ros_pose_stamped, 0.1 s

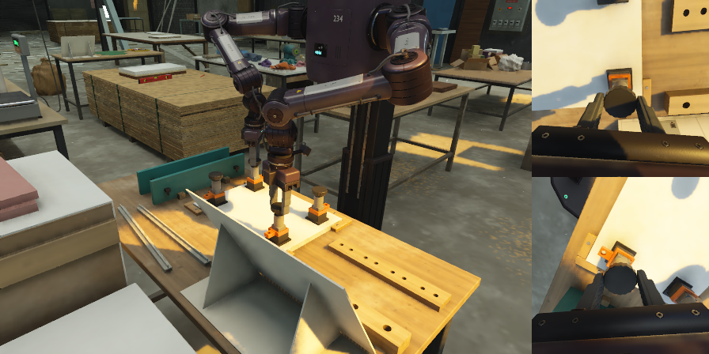R 319 -144 130, 0 0 -100, 72 69 0, 47. L 447 177 130, 0 0 -100, 3 100 0, 46. Base. Camera 987 887 625, -52 -75 -42, -82 57 1
right_pose: {position: {x: 0.3191, y: -0.1441, z: 0.1303}, orientation: {x: -0.393, y: -0.920, z: -0.001, w: 0.001}}
right_gripper: {position: 0.0466}
left_pose: {position: {x: 0.4469, y: 0.1769, z: 0.1302}, orientation: {x: -0.017, y: -1.000, z: 0.000, w: 0.001}}
left_gripper: {position: 0.0459}
base: {forward: 0.0000, left: 0.0000, turn_left: 0.000}

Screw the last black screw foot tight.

right_pose: {position: {x: 0.3188, y: -0.1444, z: 0.1298}, orientation: {x: -0.608, y: -0.794, z: -0.001, w: 0.001}}
right_gripper: {position: 0.0408}
left_pose: {position: {x: 0.4466, y: 0.1766, z: 0.1296}, orientation: {x: -0.265, y: -0.964, z: 0.000, w: 0.002}}
left_gripper: {position: 0.0401}
base: {forward: 0.0000, left: -0.0001, turn_left: 0.000}
